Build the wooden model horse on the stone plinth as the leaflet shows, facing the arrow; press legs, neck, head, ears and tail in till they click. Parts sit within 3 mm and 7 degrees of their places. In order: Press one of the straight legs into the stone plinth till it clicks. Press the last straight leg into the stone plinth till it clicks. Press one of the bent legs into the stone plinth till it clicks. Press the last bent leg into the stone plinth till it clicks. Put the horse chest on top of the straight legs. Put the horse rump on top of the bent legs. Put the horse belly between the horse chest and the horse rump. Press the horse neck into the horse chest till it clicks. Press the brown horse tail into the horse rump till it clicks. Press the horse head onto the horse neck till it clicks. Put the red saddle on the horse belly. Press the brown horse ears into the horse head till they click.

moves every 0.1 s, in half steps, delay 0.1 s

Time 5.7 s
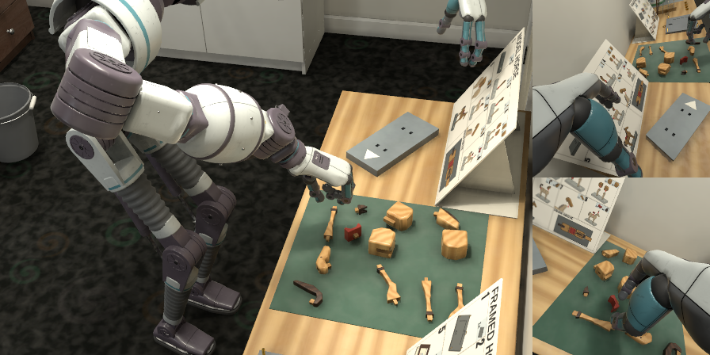C542 R515799562504598519596501471016t522532653i523581655m508554593e425675492 L599764662478597500471494595119t521514652i530370654m506370654e532745763

R509574545497514497500t501514497i502486496m500500497
R505566532497512497500t500501500i500501500m500500501
R504542519t500499501i500503501m500500501
Rt500505500i500497500m500500498
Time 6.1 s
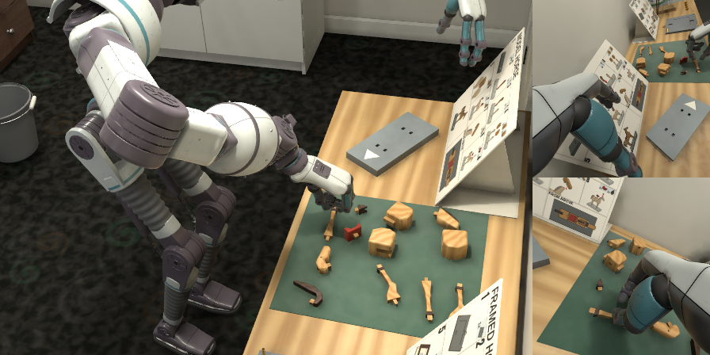C542 R517813569507599516593500464009t522537653i524578654m508555593e438689493 L599764662478598500471493595119t521514652i530370654m506370654e532745763

Rt499498501i499503501m500499500
Rm500500501
Rm500500502
R498504500500502500500t500498500
